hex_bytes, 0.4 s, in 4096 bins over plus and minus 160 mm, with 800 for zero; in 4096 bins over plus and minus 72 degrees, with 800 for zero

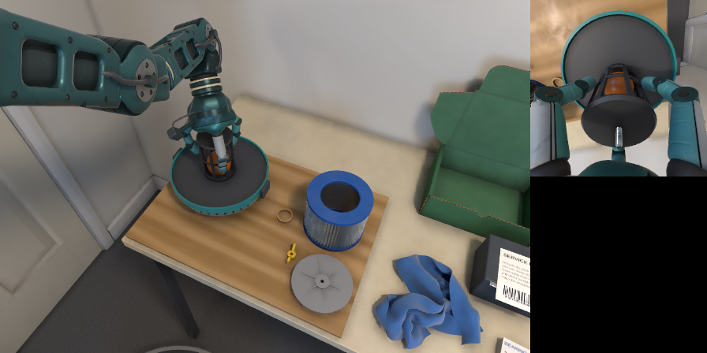R -112 609 569, 0 100 0, -31 0 95, 75, tips 0 -46 152, 40 23 152, -40 23 152. Base. Camera 747, -1 78 63, 100 1 0

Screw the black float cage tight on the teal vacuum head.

7FC8068007FE7F93996668007BC80085E83E8047B28227FF800800800
